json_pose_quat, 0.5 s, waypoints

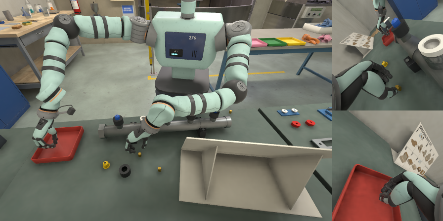R 581 -465 36, -1 0 -100, 96 -28 -1, 5, tips 13 30 104, 20 46 105, 6 48 105. L 546 -118 49, 0 0 -100, -50 87 0, 24, tips 13 -21 105, 20 -58 105, 5 -58 105. Base. Camera 860 45 528, -75 -13 -65, -18 98 0
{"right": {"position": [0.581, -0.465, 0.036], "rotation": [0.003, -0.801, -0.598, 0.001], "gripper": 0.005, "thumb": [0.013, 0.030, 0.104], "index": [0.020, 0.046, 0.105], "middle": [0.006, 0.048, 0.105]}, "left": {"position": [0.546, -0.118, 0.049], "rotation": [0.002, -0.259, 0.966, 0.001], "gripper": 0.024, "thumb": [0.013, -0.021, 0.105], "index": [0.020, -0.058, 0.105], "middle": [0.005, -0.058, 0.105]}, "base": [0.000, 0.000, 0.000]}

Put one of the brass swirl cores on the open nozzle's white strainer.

{"right": {"position": [0.581, -0.463, 0.023], "rotation": [0.002, -0.808, -0.589, 0.000], "gripper": 0.000, "thumb": [0.012, 0.037, 0.102], "index": [0.020, 0.044, 0.104], "middle": [0.005, 0.042, 0.103]}, "left": {"thumb": [0.013, -0.021, 0.104], "middle": [0.005, -0.057, 0.106]}}
